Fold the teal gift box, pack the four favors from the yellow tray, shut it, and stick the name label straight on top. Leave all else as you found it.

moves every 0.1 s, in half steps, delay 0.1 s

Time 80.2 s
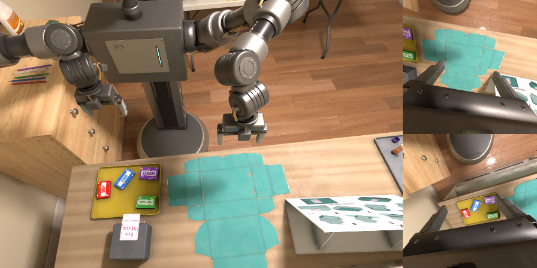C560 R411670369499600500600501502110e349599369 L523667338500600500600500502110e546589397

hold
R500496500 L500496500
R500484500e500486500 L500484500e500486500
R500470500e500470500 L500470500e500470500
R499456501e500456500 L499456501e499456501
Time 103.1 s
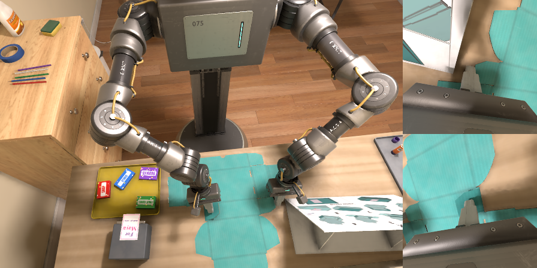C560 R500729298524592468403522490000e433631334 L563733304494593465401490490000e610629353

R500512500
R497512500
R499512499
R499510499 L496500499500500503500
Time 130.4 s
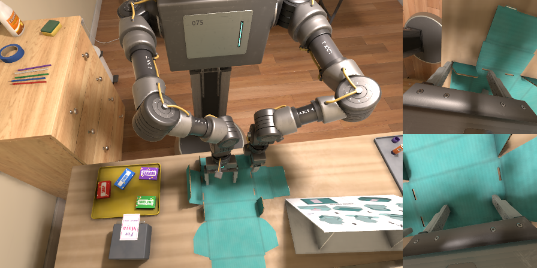C560 R510732326503594465400500493099e464628336 L543725346500600500508499400083e597628348

L502482466500498500500
R500502497500500500503 L501506504500500500500
R500502497501500501503
R500502497500500503503
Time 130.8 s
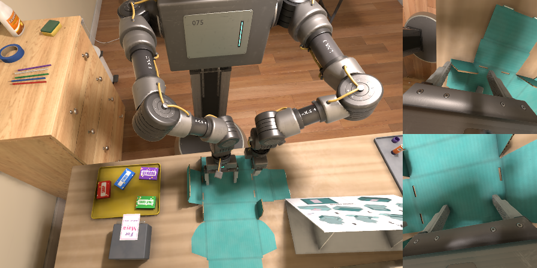C560 R511732326504593465400501493100e464628336 L543724343500600500508500400083e597627348

R500502500500500503497 L499498499
hold
R497506500500500503500
R494512500500500506500
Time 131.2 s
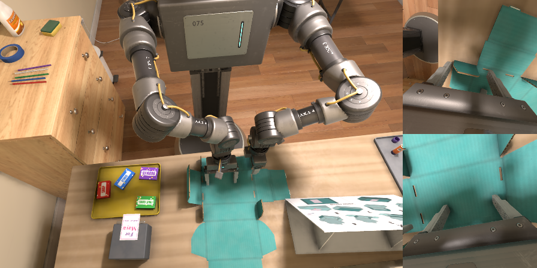C560 R511732326503594465400500493099e464628336 L543725344500600500507500400083e597629348

R493514501501500507500 L500498497
L498494490
L498486482
L500480475
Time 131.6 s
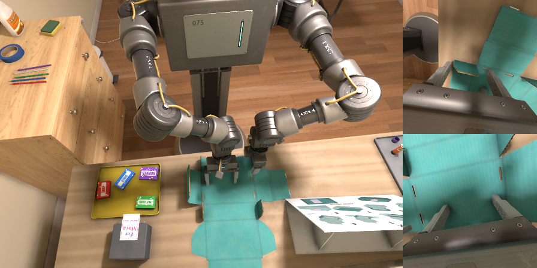C560 R511732326502594465400500493099e465628336 L543724344500600500507500400083e596628348

L502474463
L504474453
L504480442
R493514501501498507500 L504494433497498500497
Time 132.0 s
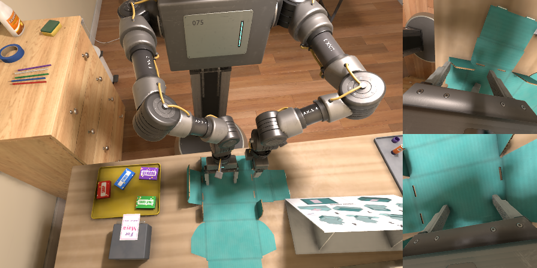C560 R511732326502593464400500493100e464628336 L543719339500600501507501400085e596624347

L505508432494498500506
L505520438492500500500
L505530446e489510497
L505534458
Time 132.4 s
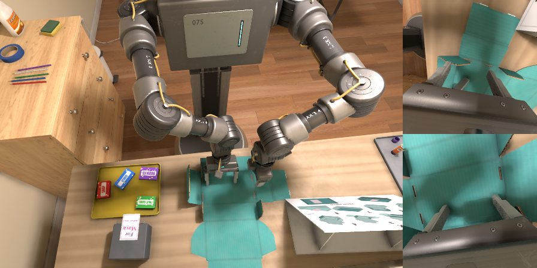C560 R511732326502593464400500494100e465628336 L543716328500600503508503400083e594622347

L504528479
R494514500 L502516510
L500502534
L499492544
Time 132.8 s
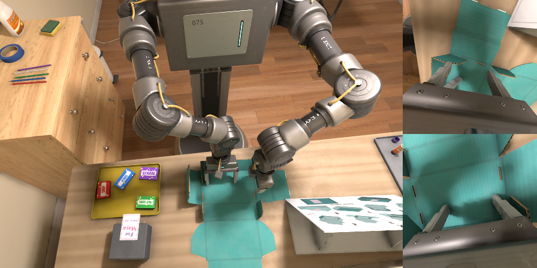C560 R511732326503593464400500493100e465628336 L544716324500600503508502400081e592621346

L500480523494500500514
L503462475497500500500
R493514501 L505464432500500500518
L507482407503500500500
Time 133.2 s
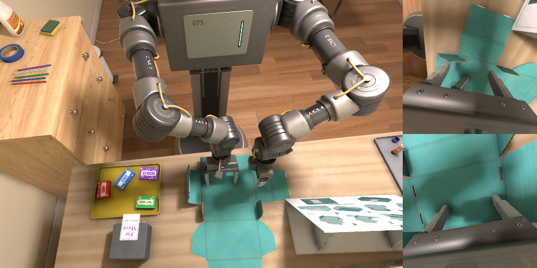C560 R511732326503593464400500493099e464628336 L544712328500600500508500400095e595618347

L510508401506500500503
L509530408507500501500
L506544431506500500500
L501546465503500500500
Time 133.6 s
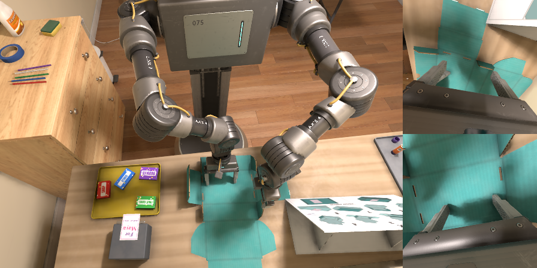C560 R511732326503593464400500493099e464628336 L546712309500600504508504400103e586619345

L498540490503500500500
L500526500
L501514499
hold
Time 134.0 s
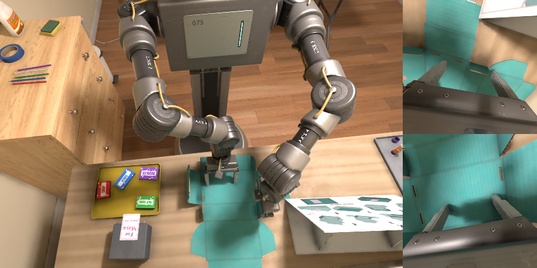C560 R511732326503593464400500493099e464628336 L546719304500600507508507401103e579625344

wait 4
L499502499
hold
hold
hold
L497478492497504500500e500474500
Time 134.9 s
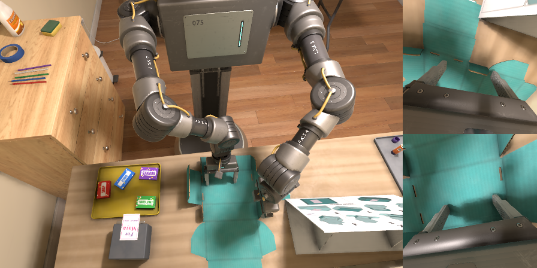C560 R511732326503593464400500493099e464628336 L545720304500600507508507401103e579625344

L494458492497506500496
L493450521494506500500
L494462561494504500491
L495472585494502500500
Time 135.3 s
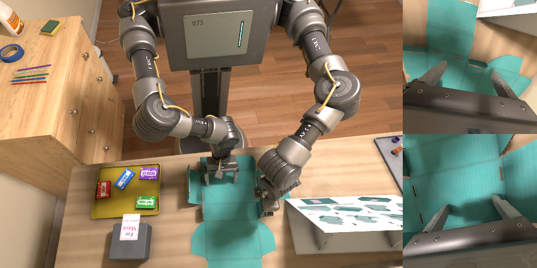C560 R511732326503593465400500493099e464628336 L544713305500600504505504400099e581619344

L494482598497502500495
L493488605e550484512
L494492606497500500493e527472510
L495502596e518482507
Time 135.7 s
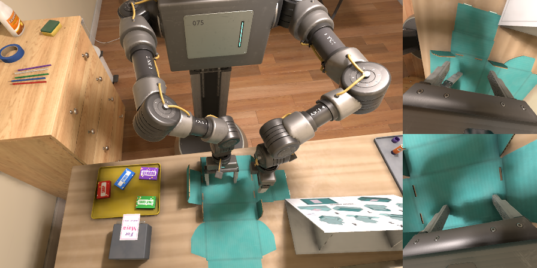C560 R511732326503593464400500493099e464628336 L543708325500600500503500400089e594615347

L495514582e511500503
L498532551e501520499
L499538516503500500500
L501544499
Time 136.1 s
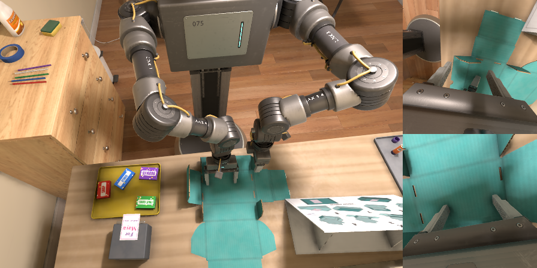C560 R511732326503593464400500493099e464628336 L543710341500600499503499400082e597614348

L503542494
L503528486
L501516479
L503510475
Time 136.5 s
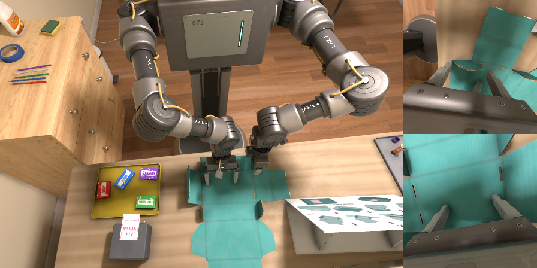C560 R511732326503593464400500493099e464628336 L543718340500600500503500400082e596620347

L503508472
L504502467
L502498460
L502500449
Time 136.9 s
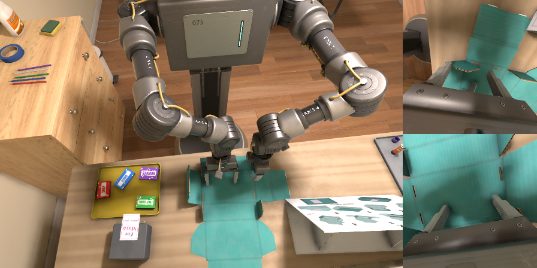C560 R511732326503593464400500493099e464628336 L544719335500600501503501400083e595621347

L502506443
L504514445
L504520450
L502522460
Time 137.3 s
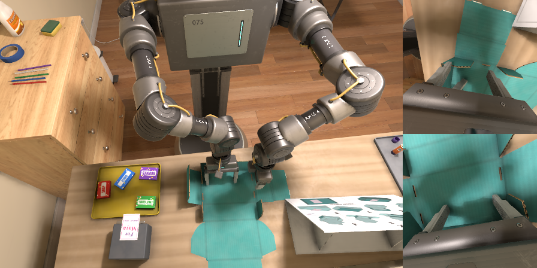C560 R511732326503593464400500493100e465628336 L544718326500600501503501400082e593620346

L501518470
L501506493
L502496513
L499484530e521476504
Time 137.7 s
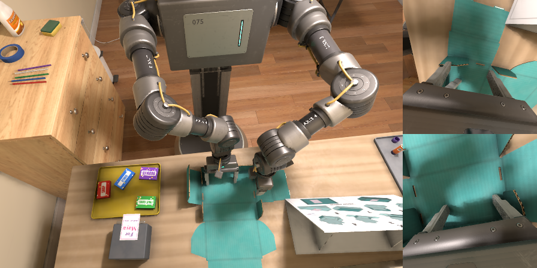C560 R511732326502593464400500493100e465628336 L544719322500600502503502400082e591621346

L498470531497500500514e518472504
L500460494e506470503
L502460452500500500518e487472499
L503476417503500500500e467484493
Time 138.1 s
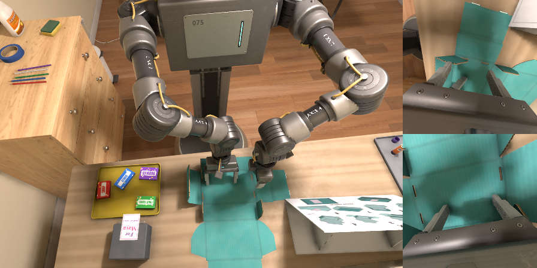C560 R511732326503593464400500493099e464628336 L544713326500600500503500400082e593616347

L503498400504500499507e448502488
L503524405506500500500e432522487
L502536418506500500500e425536488
L501544450506500500500
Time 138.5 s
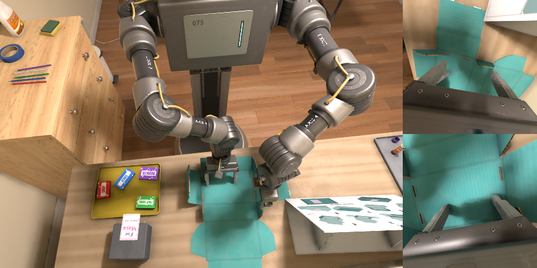C560 R511732326503593465400500493099e464628336 L545712308500600504503504400102e583616345

L500544483
L501532496
L501516499500500500500
hold
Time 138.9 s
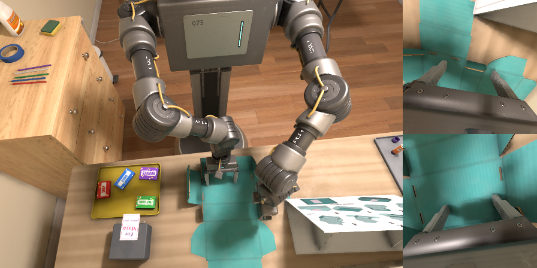C560 R511732326503593465400500493099e464628336 L545720302500600506503506400102e575623344

L499504499
hold
hold
hold
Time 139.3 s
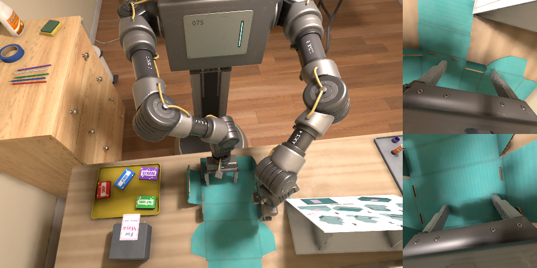C560 R511732326503593464400500493099e464628336 L545720302500600506503506400102e575624344

L501516501503500500500
L500530506507500501500
L500526514506500500500
L499508521503500500500
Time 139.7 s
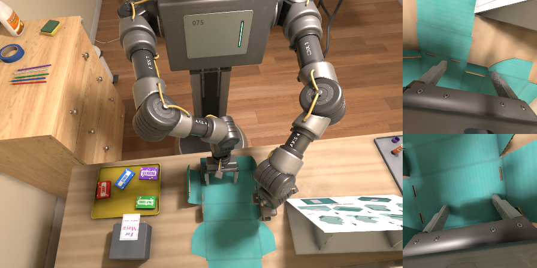C560 R511732326503593464400500493099e464628336 L545724303500600509503509400102e573626344

L499492524503500500500
L500484525508500500500
L498476534511500500500
L496470544516500501500
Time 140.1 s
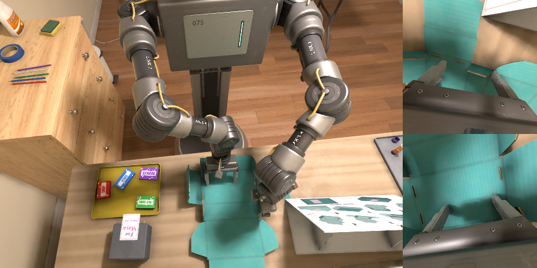C560 R511732326503594465400500492099e464628336 L545721307500599512503512401104e576625344

L498472554520500500500
L499480561521500501505
L498492565518500501500
L499506566516500501500
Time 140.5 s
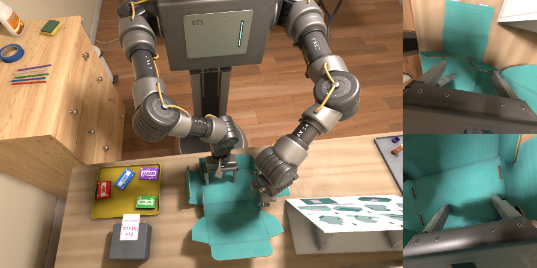C560 R510732327503594465400500492099e464628336 L544715316499598520503520402105e580621344

L501518559514500500500e518510501
L502528549511500500500e514514500
L503536531497500500500
L506540514483500500482
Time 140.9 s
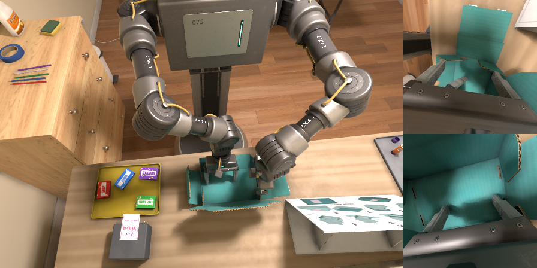C560 R510732327503594465400500492099e464628336 L544714326500598520503520402108e586619345

L506536500489500500500
L506530489501500501465
L500530480500500500500
L500530480490500499477
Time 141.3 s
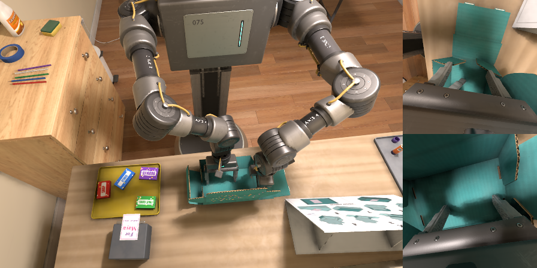C560 R510732327503594465400500492099e464628336 L544717325500599510503510401073e591620346

L500532480479500499500
L500532480473500502500
L500532486482500502500
hold
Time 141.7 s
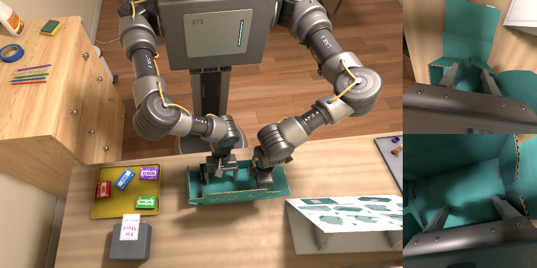C560 R510732327502593464400500492099e465628336 L544718322501600493504493400054e592621346

L500530497501502501500
L500530497
hold
hold
R497494492499498504500 L501532496496498501496
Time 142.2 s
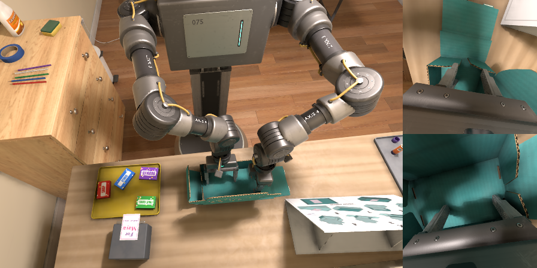C560 R510732327502593465400500492099e465628336 L544718322501600491504491400054e593621346

R497472489497496500500 L503534497489494500489
R500444489496498499500 L501534499483492500500
R503424491497498500500 L503534500483492500500
R504408496e496420501
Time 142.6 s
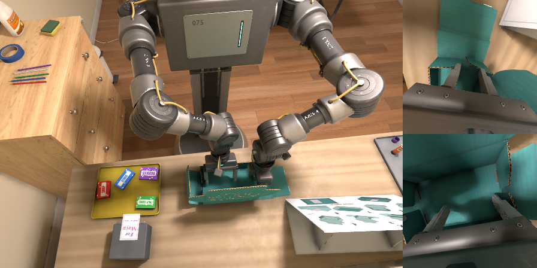C560 R510726326504593463400500491099e463624335 L544719321502598482507482402041e594622347

R503400494500500500500e489414503
R493398493501500496500e473412505 L501526501504498501500
R477410492501500490500e445424502
R446432486501500482500e388452494
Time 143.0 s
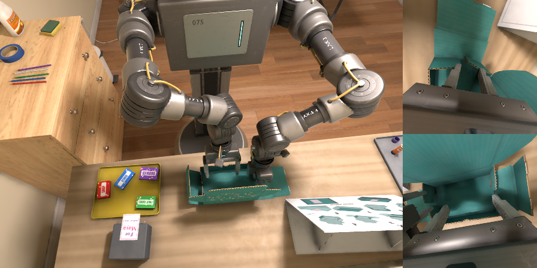C560 R510706326505592462400501490099e460607336 L545719321502597476509476403041e595622347

R421456481501500470500e333484493
R404478476501502465500
R401494473500502463500
R412512467501502462500
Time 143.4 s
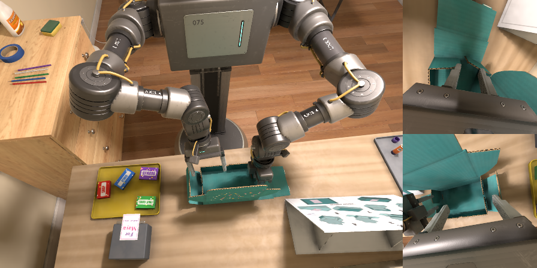C560 R496695323522590462402520491099e430601336 L545719321503597476510476403041e595622347

R427528460501500459500
R451556452500502458500
R475578448500502460500e400614556
R502578455501500467500e458590532
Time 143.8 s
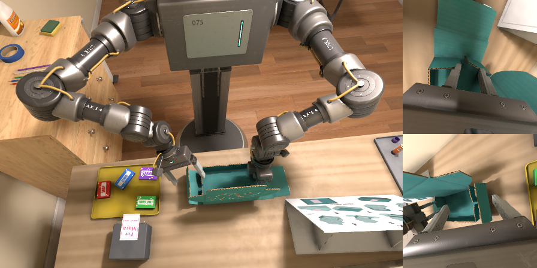C560 R481700316545580461412546492099e392619347 L545719321503597476510476403041e595622347

R524562467503500477500e496568510
R535548481503500486500e514550497 L501526501
R538536490501498493500
R527520493
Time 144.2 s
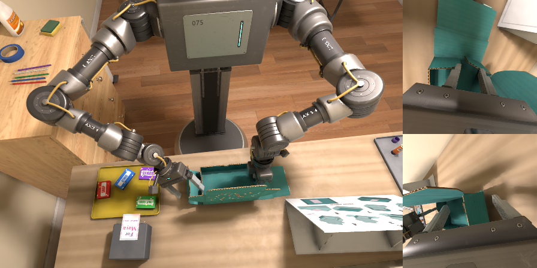C560 R483713310558572462421561493099e388634350 L545719321503597476510476403041e595622347

R514512494501500499500
hold
hold
R503502497
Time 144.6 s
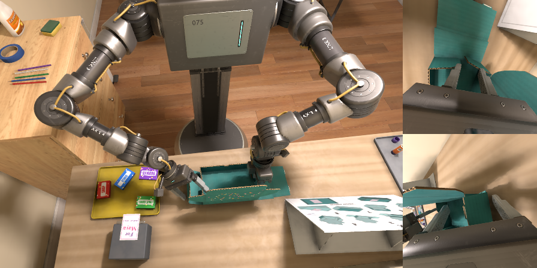C560 R486715309560571463422562492099e391637349 L545719321503597476510476403041e595622347

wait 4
R501504496
hold
hold
hold
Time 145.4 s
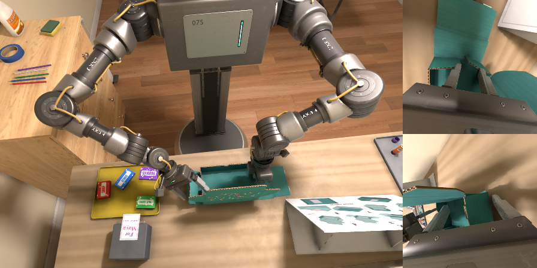C560 R487715309560571463422562492099e391637349 L545719321503597476510476403041e595622347

R518498501500502497500
R534490505497506494500
R545482505498506490500
R547480504498504487500
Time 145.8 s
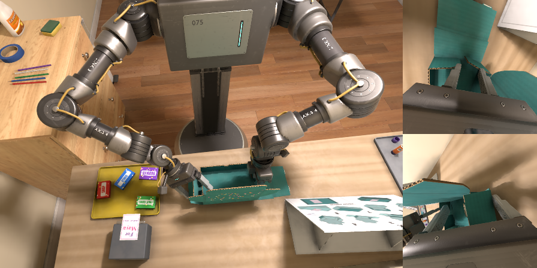C560 R491714310561569460423564494099e392638348 L545719321503597476510476403041e595622347

R547484501496504487500
R542490500496506490500
R525496497497504494500
R511500497
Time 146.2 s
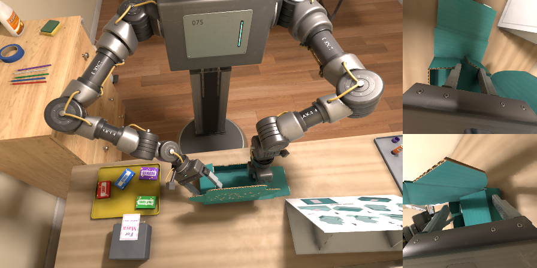C560 R499710311564563456428569494100e396641347 L545719321503597476510476403041e595622347

hold
hold
R499510496501498499475
R490518496501498501460
R483524495500500503460
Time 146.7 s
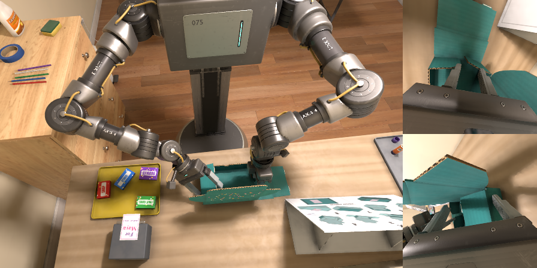C560 R499711311564563456428569494099e396642347 L545719321503597476510476403041e595622347

R483524495500500506460
R491520494499502518468e522482483
R501516496495502531500
R511512497492502540500
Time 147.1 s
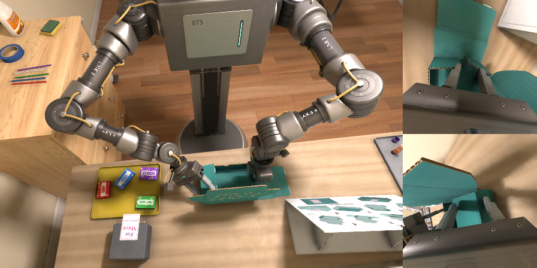C560 R495715311559567455423564494055e396642347 L545719321503597476510476403041e595623347

R511514497492502540500
R510514496492502540500
R508518494492502540497
R508524494492502540500
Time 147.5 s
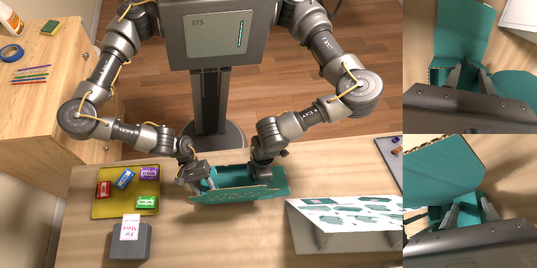C560 R496717311538578450409540492051e412634338 L544719321503597476510476403040e595623347

R506530494492502540491
R501538496493500538500e612500489
R500542497495498537496
R493540496498500537500
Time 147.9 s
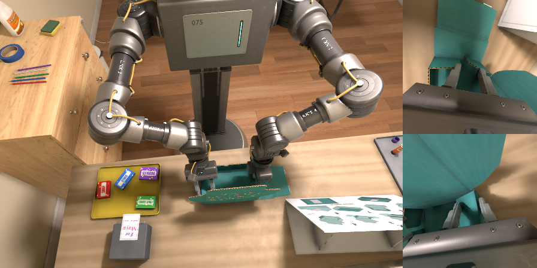C560 R496721311514582445401512492041e435632334 L544719321503597476510476403041e595623347

R486534494498500537490
R482522493499500530489
R486516494500500517490
R486514494501500501490
